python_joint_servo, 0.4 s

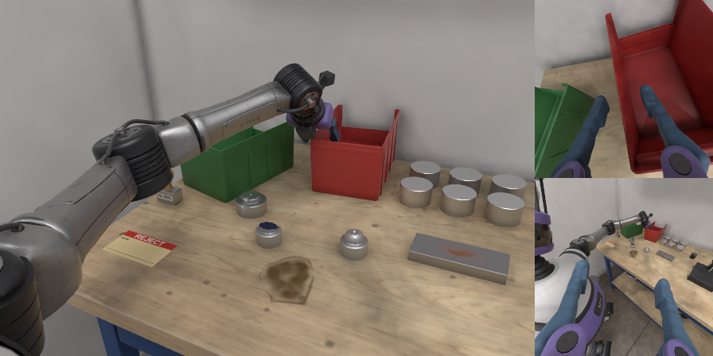R joints 83 34 -14 115 -60 86 23, 307 -121 422, 1 93 -36, 96 -11 -26, 100. L joints 83 69 -70 53 -127 62 39, 578 787 106, 44 55 -71, 78 -62 0, 50. Torso joints 181. Camera 214 -93 492, 23 86 -46, 96 -28 -4
right.servo_j([1.447, 0.597, -0.243, 2.007, -1.044, 1.506, 0.404])
right.gripper.move(0.100)
left.servo_j([1.446, 1.196, -1.224, 0.921, -2.218, 1.084, 0.688])
left.gripper.move(0.050)
torso.move(0.181)

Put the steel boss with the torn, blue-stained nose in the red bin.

left.servo_j([1.445, 1.196, -1.222, 0.919, -2.216, 1.083, 0.687])
left.gripper.move(0.000)
